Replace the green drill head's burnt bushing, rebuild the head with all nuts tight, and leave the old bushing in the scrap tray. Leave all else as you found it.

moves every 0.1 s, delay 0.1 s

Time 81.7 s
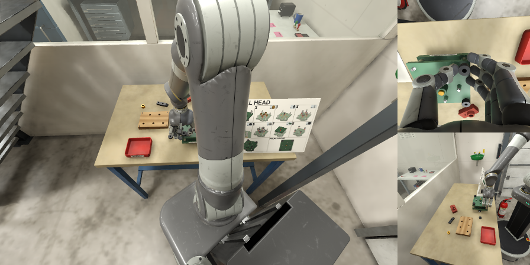C554 R479667372500600500401500486023t500477676i530515676m500524678r470516676e505524311 E464555

R499500501500451500500
R499500500500451500500
R499499500500451500500
R499499500500451500500
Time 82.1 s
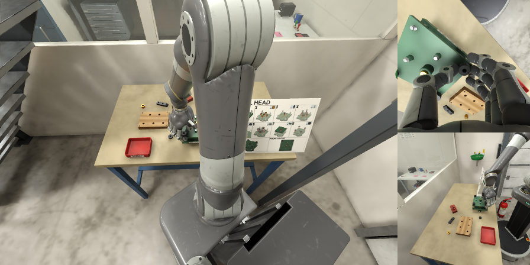C554 R479667372500600500438500422023t500477675i530515676m500524678r470516676e507525311 E464555

R499500500500454500500t500507498m500492498
R499500499500471500500t500502499m500497499
Rt500499500i500501500m500501500r500501500
Rt500498500i500502500m500502500r500502500
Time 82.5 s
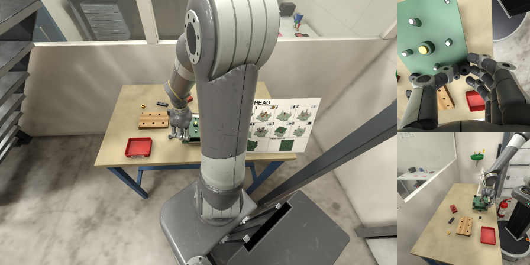C554 R479667372500600500478500403025t500476676i530515676m500524679r470516676e508525312 E464555

Rt500497500i500504500m500503500r500504500
R500500500t500497500i500504500m500504500r500504500
Rm500501500
R500500500500504500500i500503501r500503501
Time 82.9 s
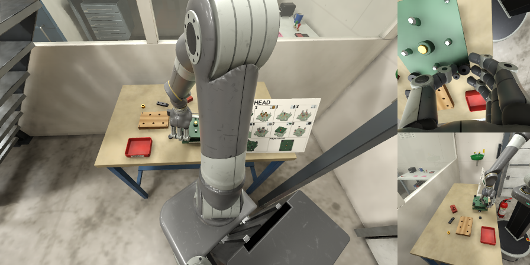C554 R479667372500600500476500403031t500473676i530519676m500528679r470521676e508525312 E464555

R500500500500521500500t500499500i500505501r500504501
R500500500500539500500i500505501r500504501
R500500500500548500500i500505501
R500499500500550500500i500503501r500502501
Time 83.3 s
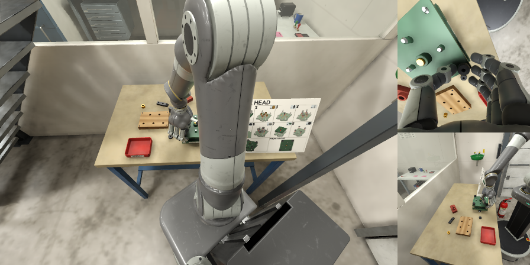C554 R479667372500600500426500433031t500472676i530524677m500527679r470524677e507525311 E464555

R500499500500549500500r500502501
R500500500500549500500
R500500500500549500500
R500500500500549500500
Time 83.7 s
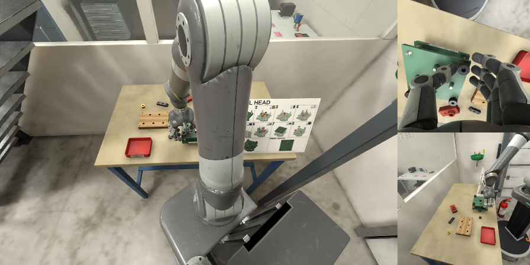C554 R479667372500600500400500502031t500472676i530525678m500527679r470526678e505524311 E464555

R500500500500549500500
R500500500500550500500
R500500500500549500500
R500500500500549500500
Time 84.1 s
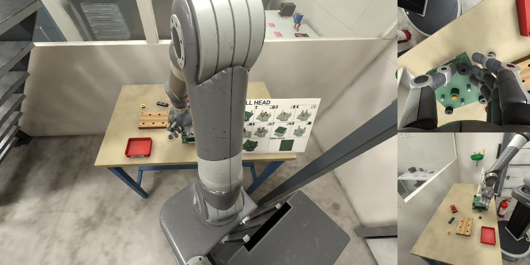C554 R479667372500600500429500571031t500472676i530525678m500527679r470526678e503524310 E464555

R500500500500549500500
R500500500500549500500
R500500500500549500500
R500500500500549500500
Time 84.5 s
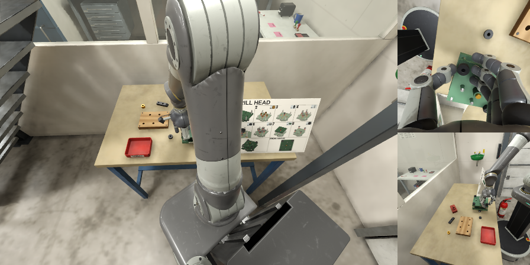C554 R479667372500600500497500600031t500472676i530525678m500527679r470526678e501524310 E464555

R500500500500549500500
R500500500500550500500
R500499500500550500500
R500499500500549500500
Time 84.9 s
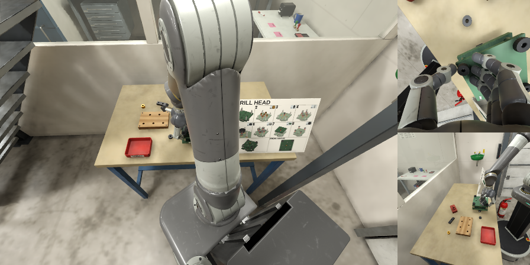C554 R479667372500600500560501580031t500472676i530525678m500527679r470526678e500525309 E464555

R500500500500549500500
R500501500500549499500
R500500500500549499500
R500500500500549500500
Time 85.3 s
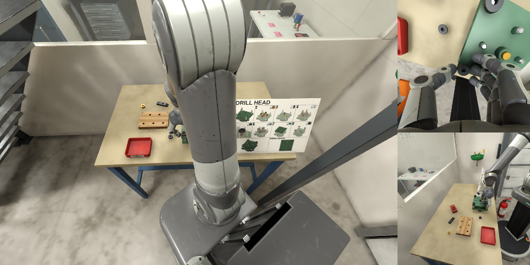C554 R479667372500600500599500517031t500472676i530525678m500527679r470526678e498525308 E464555

R500500499500549500500e500499499
R500500500500549500500
R501500500500550500500
R500500500500549499500
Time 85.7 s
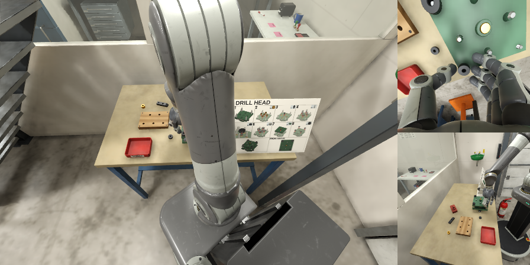C554 R479667372500600499577500436031t500472676i530525678m500527679r470526678e497525308 E464555

R500500500500549499500t500505500i500496500m500494499r500495500
R500500500500551500500
R500500500500543500500t500505500i500496500m500494500r500495500
R500500500500523500500t500501500i500501500m500499500r500500499
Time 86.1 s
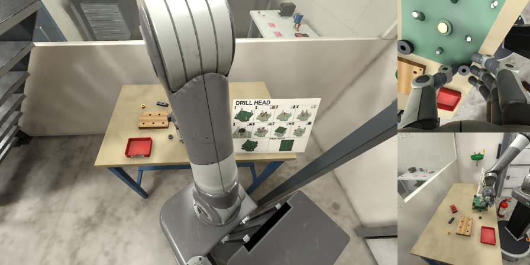C554 R479667372500600500521500402025t500475676i530522678m500523679r470521678e494525307 E464555

R500500500500499500500t500505498i500499499m500497499r500499499
R500500500500473500500t500509497i500497499m500495498r500497499
R500500500501456500500t500511496i500495499m500494498r500496499
R500499500501451500500t500511496i500495499m500493498r500495499
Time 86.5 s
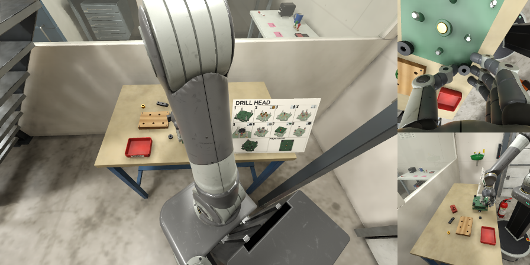C554 R479667372500600500553500415023t500477675i530520677m500524678r470519677e495525307 E464555

R501499499500450500500m500491497
R501500499500450500500
R501499500500451500500r500498500
R501499500500451500500t500510497i500499500m500491498
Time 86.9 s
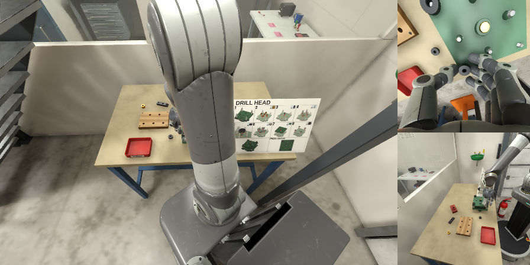C554 R479667372500600500599500485023t500478675i530517676m500523678r470516676e497525308 E464555

R501499500500451500500
R501499500500451500500
R501500501500451500500i500499500
R501499501500450500500m500490497
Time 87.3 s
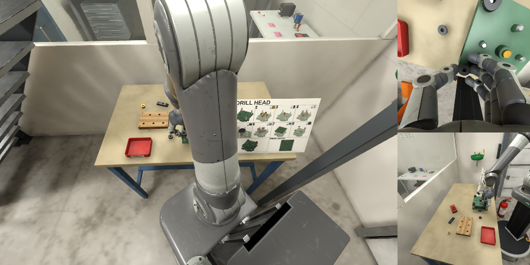C554 R478667371500600500582500557023t500478676i530516676m500524678r470515676e499525309 E464555

R502499501500450500500m500491497
R502500501500450501500t500509497
R501499502500451501500i500501500r500501500
R501499502500451500500t500508497m500492498
